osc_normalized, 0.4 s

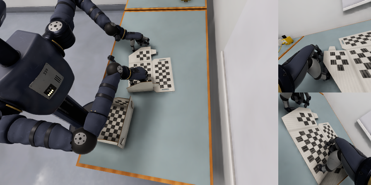R 425 233 16, 0 0 -100, 65 76 0, 48, tips 14 4 123, 16 91 124, 6 43 74, -10 41 66, -21 39 60. L 362 454 13, 38 -14 -91, -76 -61 -23, 29, tips 13 -17 106, 16 -78 108, 6 -44 75, -10 -41 66, -22 -39 60. Camera 685 -177 764, -28 39 -88, 93 34 -14

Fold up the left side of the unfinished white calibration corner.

[0.001, -0.001, 0.000, 0.000, 0.000, 0.000, 0.03, 0.000, 0.000, 0.000, 0.000, 0.000, 0.000, 0.000, 0.000, 0.000, 0.000, 0.000, 0.000, 0.000, 0.000, 0.000, 0.011, -0.061, 0.135, -0.084, 0.108, 0.008, 0.47, 0.004, -0.001, -0.001, -0.002, 0.000, -0.002, 0.000, 0.006, -0.001, 0.000, 0.006, 0.000, 0.005, 0.000, -0.002]
